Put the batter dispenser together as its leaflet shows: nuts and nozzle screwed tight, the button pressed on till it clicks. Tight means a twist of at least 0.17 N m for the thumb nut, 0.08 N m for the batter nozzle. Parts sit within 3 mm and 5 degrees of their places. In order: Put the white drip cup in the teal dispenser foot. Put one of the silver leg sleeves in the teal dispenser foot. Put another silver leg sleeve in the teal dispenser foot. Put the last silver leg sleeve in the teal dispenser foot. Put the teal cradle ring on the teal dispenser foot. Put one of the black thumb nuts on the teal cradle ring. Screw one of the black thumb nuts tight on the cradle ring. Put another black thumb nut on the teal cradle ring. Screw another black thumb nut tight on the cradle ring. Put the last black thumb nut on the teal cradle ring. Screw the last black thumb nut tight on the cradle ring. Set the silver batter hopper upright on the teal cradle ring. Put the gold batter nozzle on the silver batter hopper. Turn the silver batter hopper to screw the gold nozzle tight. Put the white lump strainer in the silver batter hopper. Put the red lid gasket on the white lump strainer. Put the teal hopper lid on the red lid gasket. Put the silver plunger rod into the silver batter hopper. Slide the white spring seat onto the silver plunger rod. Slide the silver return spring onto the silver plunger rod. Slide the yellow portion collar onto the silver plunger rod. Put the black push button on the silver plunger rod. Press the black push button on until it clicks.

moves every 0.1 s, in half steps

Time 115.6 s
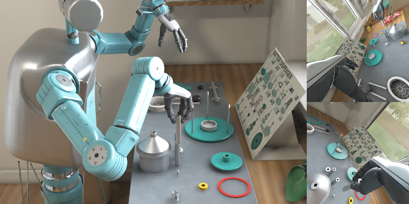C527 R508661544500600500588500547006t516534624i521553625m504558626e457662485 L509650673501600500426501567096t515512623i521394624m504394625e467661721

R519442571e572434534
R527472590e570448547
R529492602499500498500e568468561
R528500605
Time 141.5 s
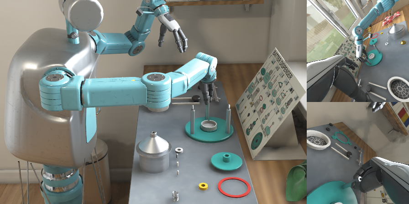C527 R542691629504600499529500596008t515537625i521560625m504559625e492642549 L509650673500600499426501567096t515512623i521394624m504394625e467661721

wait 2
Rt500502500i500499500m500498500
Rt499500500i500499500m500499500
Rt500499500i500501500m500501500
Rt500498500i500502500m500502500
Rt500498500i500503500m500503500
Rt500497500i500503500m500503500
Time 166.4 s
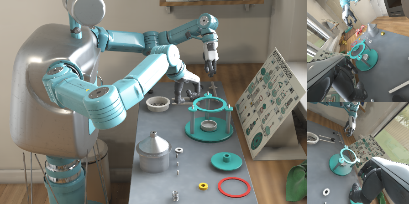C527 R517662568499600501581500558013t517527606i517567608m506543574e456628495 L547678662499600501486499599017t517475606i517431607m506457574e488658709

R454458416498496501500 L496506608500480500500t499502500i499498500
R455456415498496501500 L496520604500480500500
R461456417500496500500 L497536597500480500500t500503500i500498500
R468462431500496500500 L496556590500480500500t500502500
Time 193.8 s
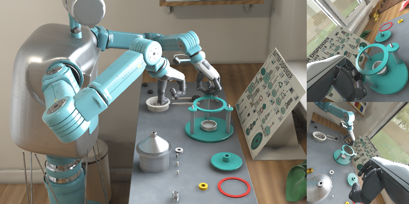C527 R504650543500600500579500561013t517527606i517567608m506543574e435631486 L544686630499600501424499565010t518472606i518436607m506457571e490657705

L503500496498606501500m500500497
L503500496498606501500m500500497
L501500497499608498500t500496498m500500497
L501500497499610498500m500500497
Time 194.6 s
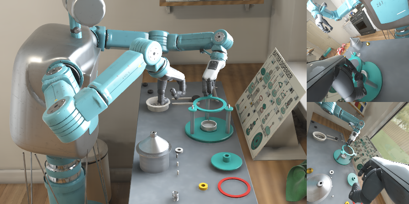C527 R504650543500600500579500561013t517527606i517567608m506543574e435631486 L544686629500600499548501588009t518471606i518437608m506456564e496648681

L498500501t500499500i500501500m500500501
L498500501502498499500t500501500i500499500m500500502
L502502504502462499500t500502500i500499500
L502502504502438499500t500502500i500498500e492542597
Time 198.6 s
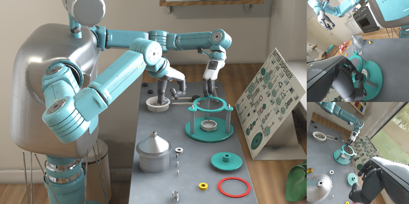C527 R504650543500600500579500561013t517527606i517567608m506543574e435631486 L544686629500600500531500595013t517473607i518435608m506455563e496648684

L498502505502412499500t500503501i499497500
L500500504500396500500t499504500i499496500
L500500504497392499500t500502499m500501504
L497500504497394499500m500501506
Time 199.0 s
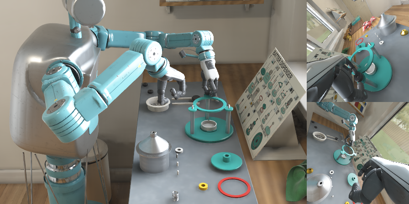C527 R504650543500600500579500561013t517527606i517567608m506543574e435631486 L544686630500600501459499591018t517476607i517431608m506455565e491654703

L496500502497394499500m500500506e487514527
L498500501498394501500m500500506
L499500503498392501500m500501505
L496500502500388500500t500499500i500502500m500501505
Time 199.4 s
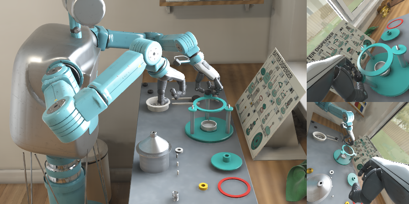C527 R504650543500600500579500561013t517527606i517567608m506543574e435631486 L543686631499600500407499536018t517476606i517430608m506456572e490656705

L496500502502388499500t501495500i501505500
L498498501502390499500i501505500
L498498501502422499500i501505500
L499500498502470499500t499502500i500505500
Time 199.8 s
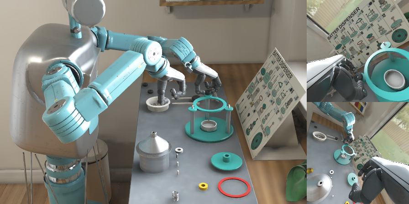C527 R504650543500600500579500561013t517527606i517567608m506543574e435631486 L543686631500600500404500473011t518472606i518435608m506456574e494656691

L503502501501528502500t500502500i500501499
L504502500501578502500t500499499i500503498m500500498e488494563
L502500499500604500500t500496498i501504497m500500497
L502498499500610500500t500495498m500500497
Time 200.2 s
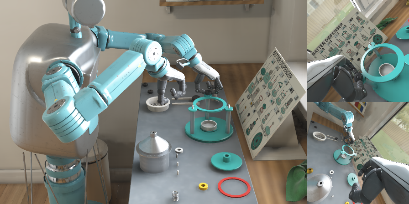C527 R504650543500600500579500561013t517527606i517567608m506543574e435631486 L543686631499600501404499528011t518472606i518437607m506456572e492656701

L501500497500610500500t500495499i501506498m500500497
L501500497498610501500m500500497
L501500497498608501500t500496499m500500497
L501500497498606501500i501507498m500500497
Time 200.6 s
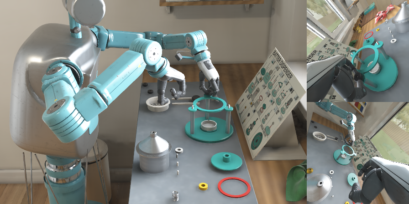C527 R504650543500600500579500561013t517527606i517567608m506543574e435631486 L544686630500600501452499588009t518471606i518437608m506456569e490655706

L501500497498608501500m500500497
L500500496498610501500
L500500496499600498500m500500497
L498500496499582498500
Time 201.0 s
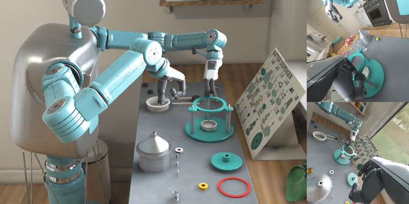C527 R504650543500600500579500561013t517527606i517567608m506543574e435631486 L544686629500600500524500597009t518471607i518437608m506456565e495652691

L499502498502570499500
L499502498502560499500t499497499i501505498m500499499
L500500500502536499500t500499499i501502499m500499500
L501500502502504499500t500501500i500499500m500500501
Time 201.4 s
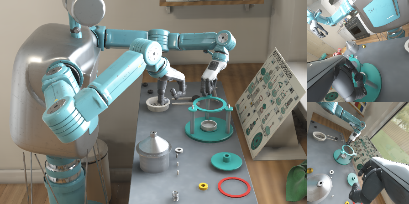C527 R504650543500600500579500561013t517527606i517567608m506543574e435631486 L544686629499600499555501583010t518471607i518436608m506455564e496644674

L501502502504468498500t500501500i500499500
L502502504502442499500t500502500i500498500e494540596
L502500504500428500500t500503500i500498500
L500500504500414500500t500505501i499495500m500500502
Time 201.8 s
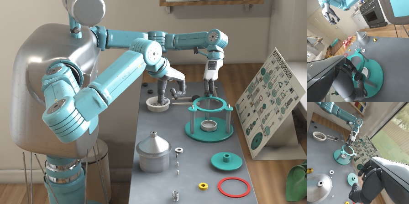C527 R504650543500600500579500561013t517527606i517567608m506543574e435631486 L544686629500600501516499599014t518474607i518434608m506456565e495651689

L500500504499398498500t499504499i499495499m500501505
L500500504499392498500t499501499i499497499m500500506
L497500504497394499500m500500506e478518552
L496500502498392501500m500500504
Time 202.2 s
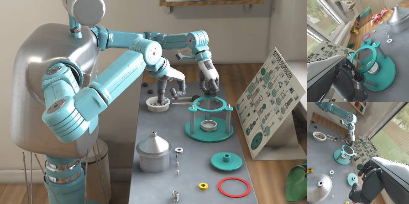C527 R504650543500600500579500561013t517527606i517567608m506543574e435631486 L544686630500600501442499582018t517476606i517430608m506457572e490655705

L497498504498390501500m500500503
L499498503499388498500
L498500501499388498500t500499500i500502500
L497500499500388500500t500495500i500505500
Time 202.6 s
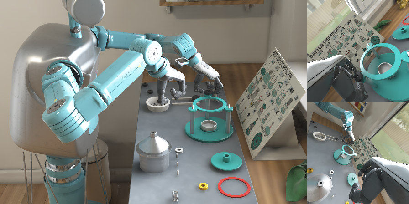C527 R504650543500600500579500561013t517527606i517567608m506543574e435630486 L543686631500600500401500514017t517476606i517431608m506457574e491656702

L497498499500390500500
L497498499502426499500i500505500
L500500500502474499500t500501500i501505500
L503502501503534501500t500503500i500501500
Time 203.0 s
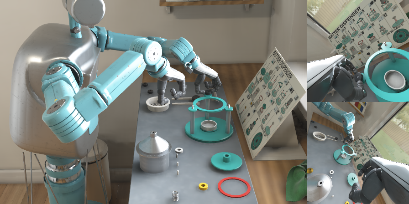C527 R504650543500600500579500561013t517527606i517567608m506543574e435630486 L543686631500600500403500476012t517473606i518436608m506457574e494657691

L504502500501582502500t500500499i500501499m500500499
L502502499501606502500t500496499i500502498m500500497
L502502499500610500500t501495499i501505498
L503500496498610501500m500500497
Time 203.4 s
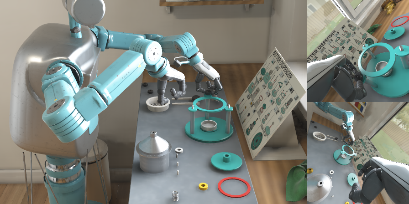C527 R504650543500600500579500561013t517527606i517567608m506543574e435630486 L544686631500600501412499548010t517472606i518436607m506456571e490657703

L503500496498608501500t501496499i501506498m500500497
L503500496498606501500t500495499i501506498m500500497
L502498495498606501500m500500497
L500498496500608500500m500500497
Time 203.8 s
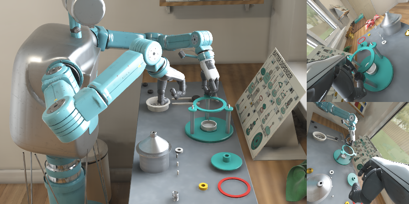C527 R504650543500600500579500561013t517527606i517567608m506543574e435630486 L544686630499600501471499596009t518471606i518437608m506456568e491656703

L498500496499610498500m500500497
L498500496497600499500
L498500496499582498500t500496498m500500497
L499500498502570499500
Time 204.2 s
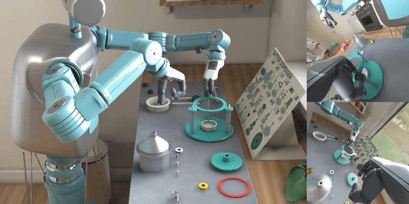C527 R504650543500600500579500561013t517527606i517567608m506543574e435630486 L544686629500600499537501593009t518471606i518437608m506456564e496650686

L497500499502558499500t500497498i501504498
L498500501502532499500t500499500i500501500m500500501
L500500500502502499500t500501500i500499500m500500502
L501502502504466498500t500502500i500499500
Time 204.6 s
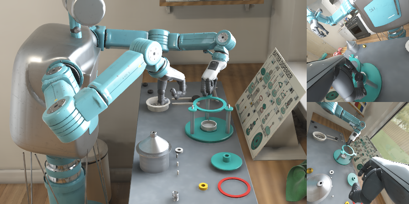C527 R504650543500600500579500561013t517527606i517567608m506543574e435630486 L544686629500600500551501586011t518472607i517436608m506456565e496645674

L502502504502442499500t500502500i500498500e495544598
L500502504500430500500t500503500i500497500
L500502504500414500500t499504500i499496500
L500500504500398500500t499503500i499496500m500500501
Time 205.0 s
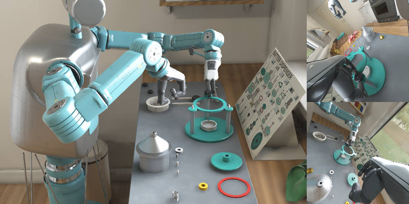C527 R504650543500600500579500561013t517527606i517567608m506543574e435631486 L544686630500600501497499600016t517476607i517432608m506456565e494653694

L498500505499392498500m500500505
L498500505499392498500m500500506
L499500503497394499500t500499499i500500499m500500506
L498502501498394501500m500500504
